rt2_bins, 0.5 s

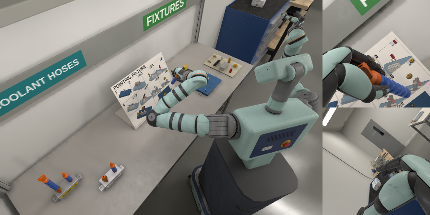R 507 -339 512, 98 8 17, 10 -99 -9, 81, tips 13 -10 103, 18 89 104, 3 90 105. L 458 293 251, 46 8 -89, -75 -49 -43, 14, tips 13 -26 104, 20 -53 105, 5 -54 104. Base. Camera -305 589 982, 61 -16 -78, -26 -97 0

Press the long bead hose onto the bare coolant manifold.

0 126 133 130 127 128 128 0 128 128 128 128 128 128 128 128 128 126 132 128 128 128 128 255 128 128 128 128 128 128 128 128 128 57 192 178
